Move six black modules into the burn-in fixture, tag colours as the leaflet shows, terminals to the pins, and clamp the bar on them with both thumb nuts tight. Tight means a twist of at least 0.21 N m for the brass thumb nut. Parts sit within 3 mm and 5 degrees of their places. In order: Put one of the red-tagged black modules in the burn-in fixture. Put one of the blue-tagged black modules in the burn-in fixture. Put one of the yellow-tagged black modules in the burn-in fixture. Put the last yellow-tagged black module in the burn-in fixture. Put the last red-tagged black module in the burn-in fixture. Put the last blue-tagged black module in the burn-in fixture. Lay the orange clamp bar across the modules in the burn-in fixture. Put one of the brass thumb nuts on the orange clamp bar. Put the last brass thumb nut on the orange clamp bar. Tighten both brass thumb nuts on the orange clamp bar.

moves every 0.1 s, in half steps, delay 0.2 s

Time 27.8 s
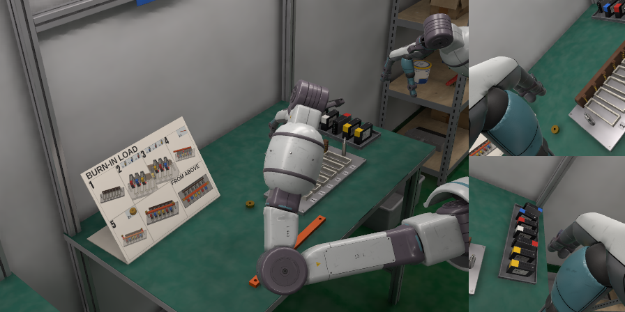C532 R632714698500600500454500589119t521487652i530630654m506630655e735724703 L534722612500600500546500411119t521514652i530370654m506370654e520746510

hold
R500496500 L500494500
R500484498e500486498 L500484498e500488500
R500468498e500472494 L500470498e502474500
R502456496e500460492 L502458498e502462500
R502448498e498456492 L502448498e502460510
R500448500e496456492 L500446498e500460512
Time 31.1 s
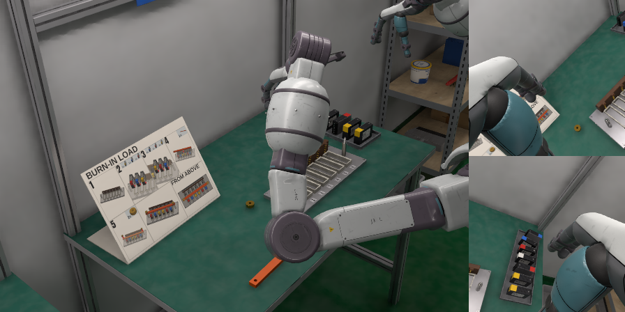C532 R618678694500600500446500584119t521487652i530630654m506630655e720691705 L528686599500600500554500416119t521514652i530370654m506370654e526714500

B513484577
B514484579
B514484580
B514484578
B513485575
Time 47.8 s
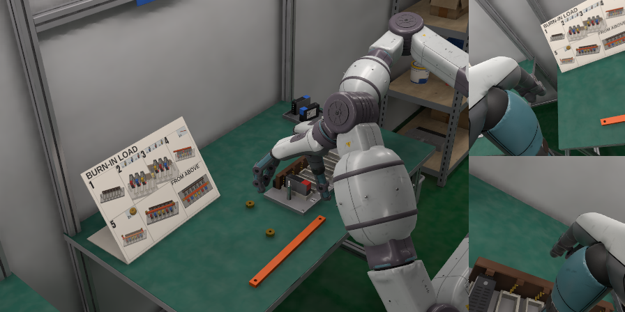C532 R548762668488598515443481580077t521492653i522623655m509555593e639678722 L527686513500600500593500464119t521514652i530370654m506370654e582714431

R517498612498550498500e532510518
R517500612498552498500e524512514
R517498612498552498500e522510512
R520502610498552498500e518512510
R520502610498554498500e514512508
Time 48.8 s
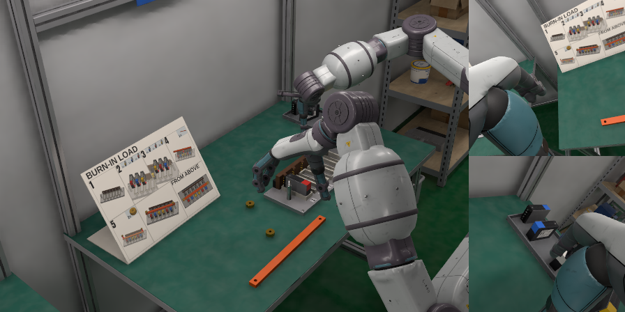C532 R559761726503599510530489595076t521492653i522622655m509555593e654684730 L526686513500600500593500464119t521514652i530370654m506370654e583713431

R517498614498548502500e496510500
R517498616498544502500e494512500
R521500616500540502500e492514500
R520500608500534502500e490512498
R518504596500526500500e486512494
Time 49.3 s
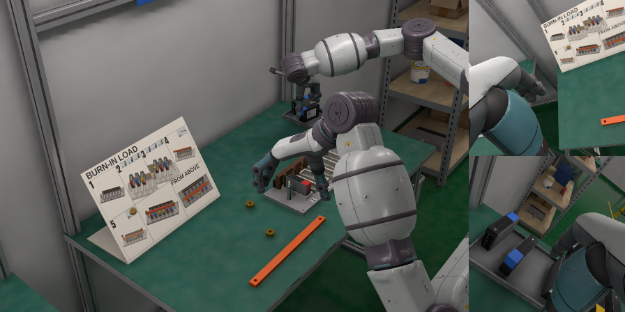C532 R563761757505600504567493574076t521492653i522622655m509555593e654687731 L526686513500600500593500464119t521514652i530370654m506370654e582714431

R512508576502518500500
R508510554504510500500
R506510528502504500500
R502502510
hold
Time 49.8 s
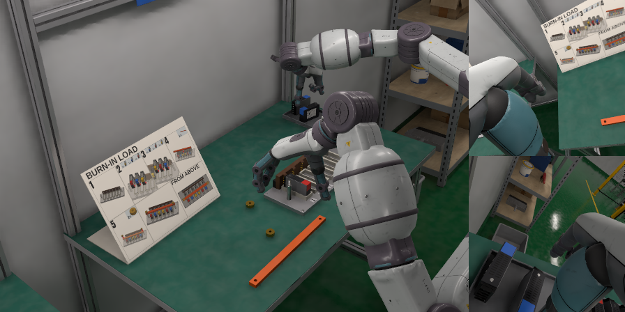C532 R567763777506600503580494560076t521492653i522622655m509555593e651690730 L526686513500600500593500464119t521514652i530370654m506370654e583713431

hold
R498520498502500502500
R500542496504500502500
R500552498
R500546500e496512498
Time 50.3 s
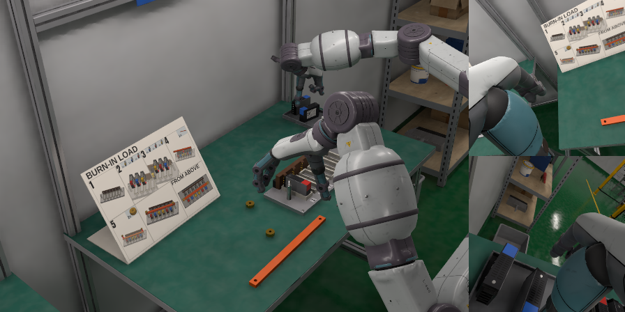C532 R567765777505600504580494560076t521492653i522622655m509555593e651691730 L527686512500600500593500464119t521514652i530370654m506370654e583713431

R500536500
R500526498
R500516498
hold
hold
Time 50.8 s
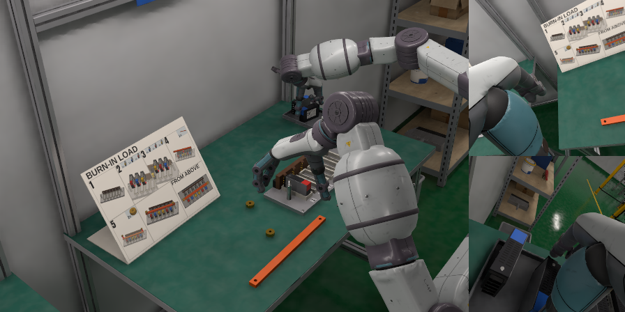C532 R567775777505600505580493560076t521492653i522622655m509555593e650695730 L527686512500600500593500464119t521514652i530370654m506370654e583713431

Rt500503500i500498500
R500500500t500507500i500495500
Rt500509500i500493499
Rt500510500i500503499
Rt500501500i500508498
Rt500503500i500501500m500500498
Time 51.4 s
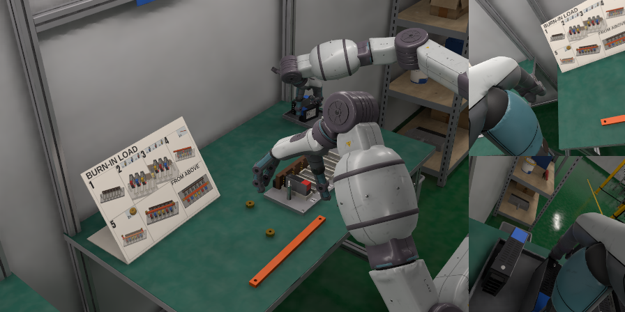C532 R567776777505600505580494560065t521499653i522615657m509555593e650696730 L527686513500600500593500464119t521514652i530370654m506370654e583713431

Rt500511500i500488501m500499496
Rt501518501i501481502
Rt501516500i501485501m500500496
R500500500t501517500i501485501m500500496
Rm500500496
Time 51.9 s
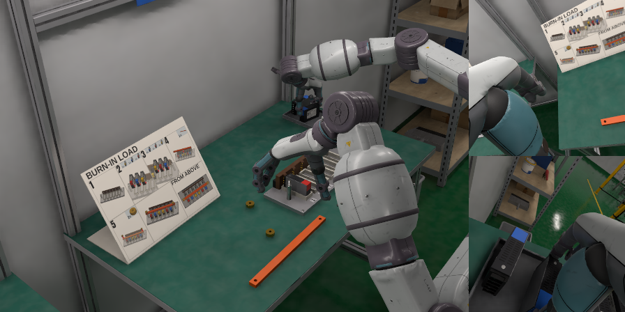C532 R567776777505600505580494560058t521506654i522614656m509554590e650696730 L527686513500600500593500464119t521514652i530370654m506370654e583713431

Rt500516500m500500496
Rm500500496
hold
Rm500500496
R500496500
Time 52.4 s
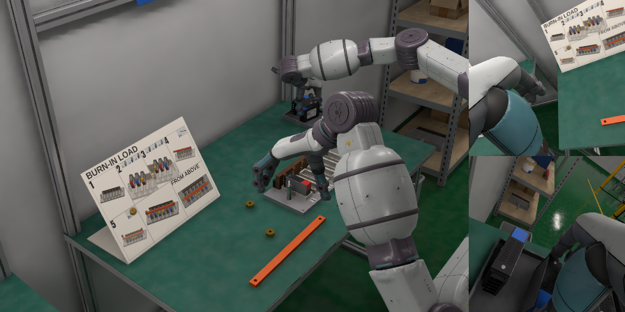C532 R567776777504600504580494560057t521506654i522613656m509554583e650696730 L527686513500600500593500464119t521514652i530370654m506370654e583713431

R500490500
R500476500t501516500m500502499
R502460500
R502442500
R500432500
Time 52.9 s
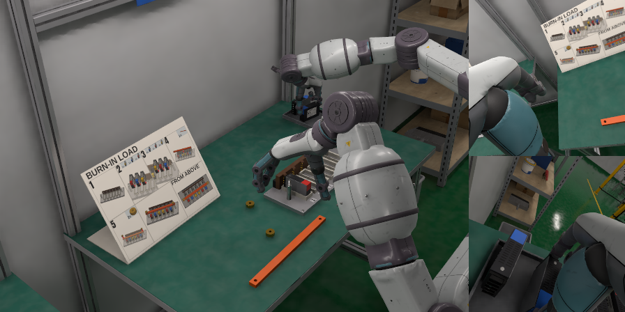C532 R567774777505600505580494560057t521506654i522613656m509555579e650695730 L526686513500600500593500464119t521514652i530370654m506370654e583713431

R498436500e504468500
R498450500
R498468498
R498482500
hold
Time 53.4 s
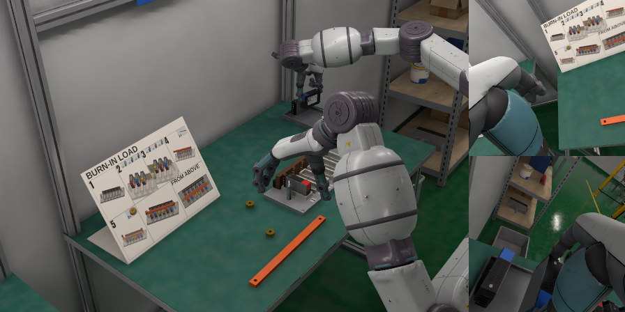C532 R567759777505600505580494560058t521506654i522613656m509556579e652689730 L527686513500600500593500464119t521514652i530370654m506370654e582714431

hold
hold
R498496474500494500500
R494490448500486500500
R490484420502478498500
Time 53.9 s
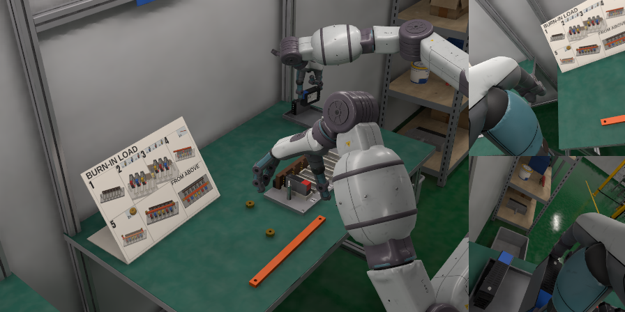C532 R567757777505600505580494560058t521506654i522613656m509556579e652688730 L527686513500600500593500464119t521514652i530370654m506370654e582714431

R488482402502472498500e522478504
R488482390502464498500e520476504
R489480386500458496500e522480504
R489482386500452496500e516480502
R489480386502450496500e512478500
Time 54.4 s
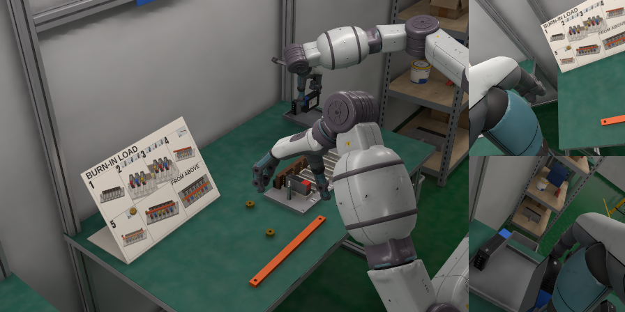C532 R565753757504600508565491575058t521506654i522613656m509556579e657684732 L526686513500600500593500464119t521514652i530370654m506370654e583713431

R489480386502448498500e512480500
R489484388502448498500e506482498
R488486390502446498500e504484498
R486492390502444498500e502484498
R487498388502444500500e496488496
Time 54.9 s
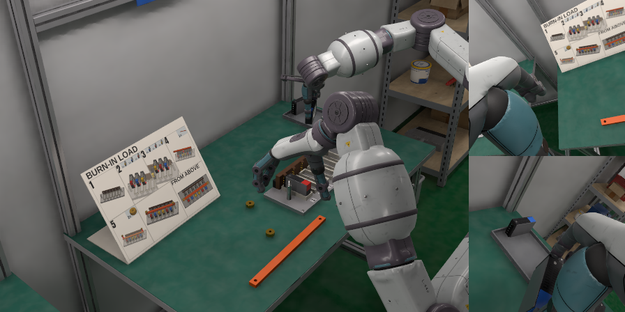C532 R562749727502599513525487596058t521506654i522613656m509556579e660679732 L527686513500600500593500464119t521514652i530370654m506370654e582714431

R487504388502446500500e492492496
R489508388502446500500e484496492
R489512388502446502500e486496494
R489514388502448502500e478494490
R489516386502450502500e472500490
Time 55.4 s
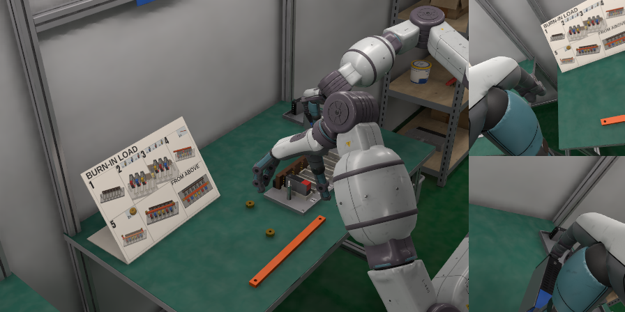C532 R559749698496599516476483596058t521506654i522613656m509556579e658676730 L527686513500600500593500464119t521514652i530370654m506370654e583714431

R487516386502452502500e464502486
R487516388500456502500e458498480
R486516394500462502500e454496478
R488516404500470502500e452500478
R492518424498480502500e456506478
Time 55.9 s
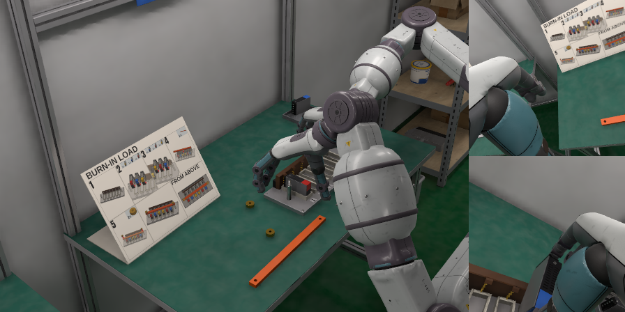C532 R556753668488598516437480575058t521506654i522613656m509556579e649675727 L527686513500600500593500464119t521514652i530370654m506370654e583714431

R494518446498488502500e466506484
R496514472
R498504490
hold
hold
